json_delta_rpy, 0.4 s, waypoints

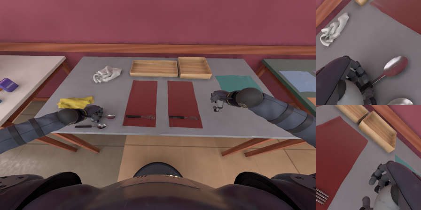R 464 -309 103, 0 0 -100, 100 -3 0, 15, tips 17 26 107, 17 68 108, 6 44 74, -10 40 66, -22 39 60. L 447 364 -4, 0 0 -100, -100 6 0, 3, tips 18 -33 106, 18 -59 107, 6 -44 66, -10 -41 59, -21 -41 53. Base. Head 0 54. Camera 123 0 585, 58 0 -81, 0 -100 0

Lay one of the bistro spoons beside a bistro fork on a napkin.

{"right": {"position": {"x": -0.6, "y": 1.2, "z": -0.6}, "thumb": {"thumb_x": 0.0, "thumb_y": -0.6, "thumb_z": -0.3}, "index": {"index_x": 0.5, "index_y": -0.5, "index_z": -0.1}, "middle": {"middle_x": 0.0, "middle_y": 0.1, "middle_z": -0.9}, "ring": {"ring_x": -0.1, "ring_y": 0.0, "ring_z": 0.1}, "little": {"little_x": 0.7, "little_y": 0.1, "little_z": -0.6}}, "left": {"position": {"x": 0.0, "y": 0.0, "z": 10.0}, "rotation": {"roll": 0.1, "pitch": 0.0, "yaw": -0.1}, "grip": 0.00, "thumb": {"thumb_x": 0.5, "thumb_y": -2.1, "thumb_z": -1.4}, "index": {"index_x": 0.4, "index_y": 3.8, "index_z": -1.3}, "middle": {"middle_x": 0.0, "middle_y": -1.0, "middle_z": -0.8}, "ring": {"ring_x": -0.1, "ring_y": -0.2, "ring_z": -0.2}, "little": {"little_x": 0.4, "little_y": 0.3, "little_z": 0.5}}, "base": {"forward": 0.0, "left": 0.0, "turn_left": 0.1}}
